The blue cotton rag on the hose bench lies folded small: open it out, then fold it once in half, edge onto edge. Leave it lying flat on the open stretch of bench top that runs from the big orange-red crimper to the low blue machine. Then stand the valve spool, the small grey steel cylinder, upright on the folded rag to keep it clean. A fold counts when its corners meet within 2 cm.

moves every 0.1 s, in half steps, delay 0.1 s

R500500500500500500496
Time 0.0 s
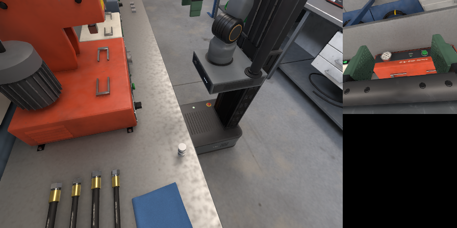C554 R518567422500600500524500403094e589523467

R497510475500472503500
R493524434500430503492
R490536406501402504500
R489538400500394507496
R490536402500394507500
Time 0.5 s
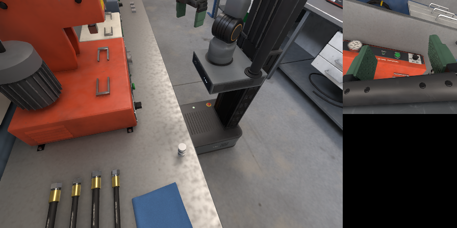C554 R517573407498600500570502429082e582521465

R491536401500394507496
R490538399500394507500
R490538399501394509495
R489538400501394509500
R490538399504394509500
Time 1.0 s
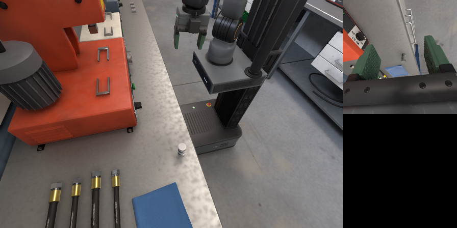C554 R514584378492600496595509529073e565519449

R490540399504394512500
R489544398502396513500
R488552396502398516500
R487562392499400520503
R489568390498402526500
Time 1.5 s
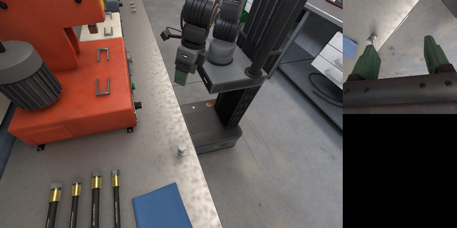C554 R512595353487599490537514592073e557523433

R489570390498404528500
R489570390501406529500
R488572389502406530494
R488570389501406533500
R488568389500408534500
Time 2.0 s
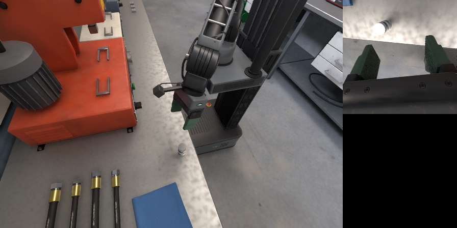C554 R509614324478594475449510585076e551534411

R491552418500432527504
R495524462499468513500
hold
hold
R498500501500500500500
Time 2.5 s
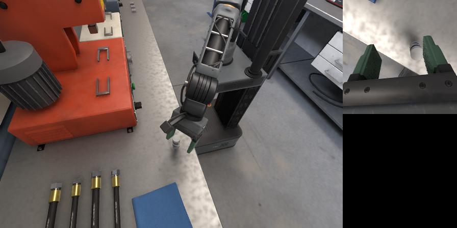C554 R508623310476591466419500558070e548545400

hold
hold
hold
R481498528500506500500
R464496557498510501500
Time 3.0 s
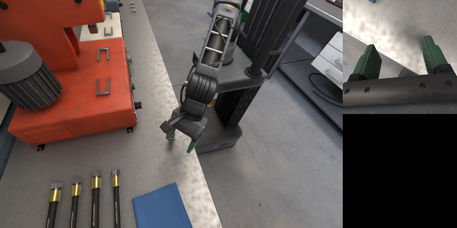C554 R507623310476591466419500558070e548545400

R458494569498512501500
R462496561501512502500
R476498536
hold
hold
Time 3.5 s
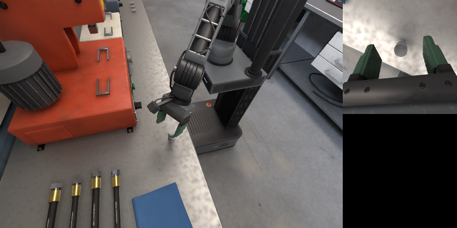C554 R499622324472590468424500565070e546538408

R500500500500502500500
hold
hold
R504530499500500500497
R509558499502500499494
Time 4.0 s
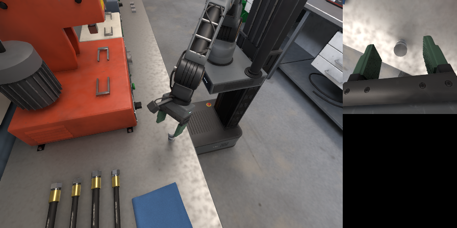C554 R499622324471590468425500566070e546538408

R509566499
R506556498500500500491
R503548500
R500540500
R500524500
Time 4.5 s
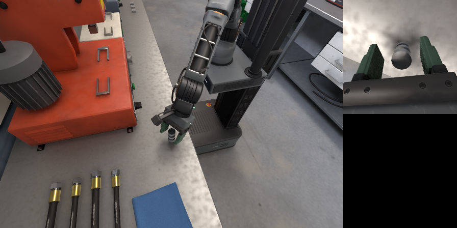C554 R500638324472591469425499566061e544543403

hold
hold
hold
R498500501500500500495
hold
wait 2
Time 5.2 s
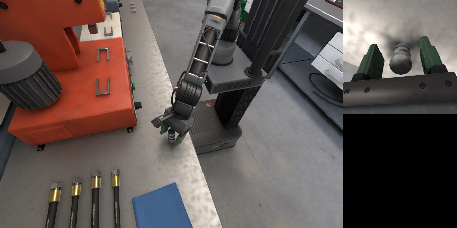C554 R500640324472591469425500566061e544545401

R500500500500500500495
hold
R500498500500500500495
hold
R500500500499500498495
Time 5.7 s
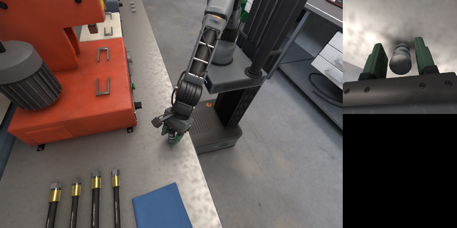C554 R500640324472591469425500566046e544545402

hold
R501500502500500500495
hold
R500500500500500500495
hold
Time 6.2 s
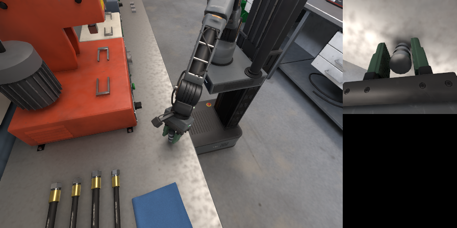C554 R500640324472591468425500566036e544544402

R500500500500500500495
hold
R500498500500500500495
hold
R500498500500500500495
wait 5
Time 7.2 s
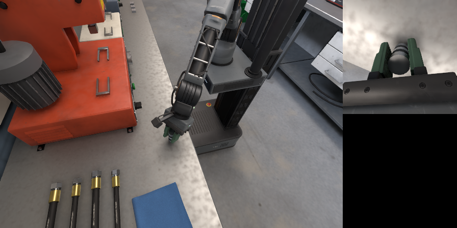C554 R500640324472591468425500566027e544545402

hold
R494480523500502500500
R488466550500506500500
R481470577500514500500
R478488594500520500500
R475498600500524500500
R474498606500526500500
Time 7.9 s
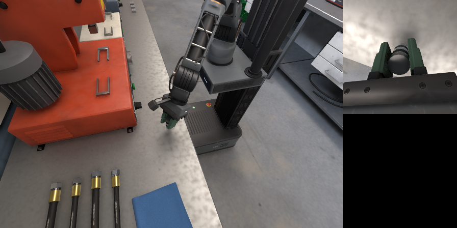C554 R497635339470591471431500573027e545536411

R474498606501526502500
R474500606503526500500
R474500606502526499500
R473500604500526500500
R475500603500524500500
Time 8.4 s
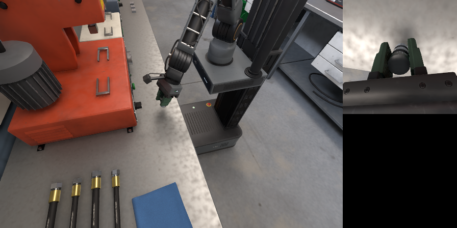C554 R490635367464591479450500587027e545529424

R477504597500522500500
R482512576501516502500
R487520551503508500500
R493514525502504499500
hold
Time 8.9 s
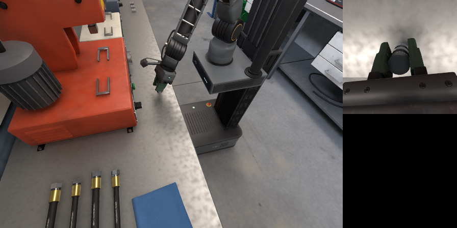C554 R485637389461591485465500594027e544526432

hold
R500498500
R500500500
R500502500
R500504500
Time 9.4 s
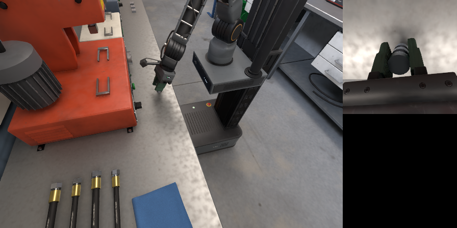C554 R484638390461591486466500594027e544526432

R498506501
R498506501
R500506500
R502506499
R503506500
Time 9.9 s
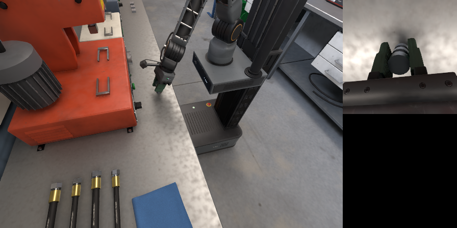C554 R484640390461591485466500594027e543527431

R501498502
hold
hold
hold
hold
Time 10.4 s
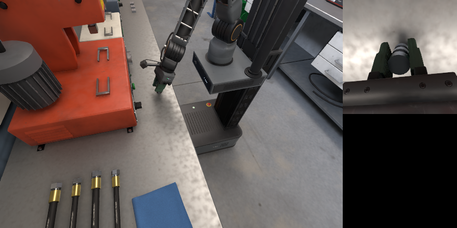C554 R484640390461591486466500594027e543527431

hold
R500500500500500500527
hold
hold
hold
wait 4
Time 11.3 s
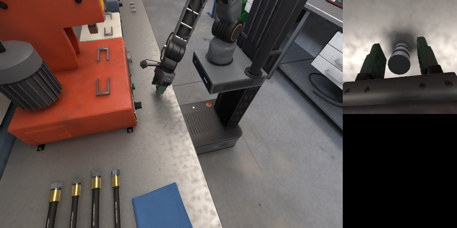C554 R484640390461591486466500594054e543527431

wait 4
R500502500
hold
hold
hold
R500464500
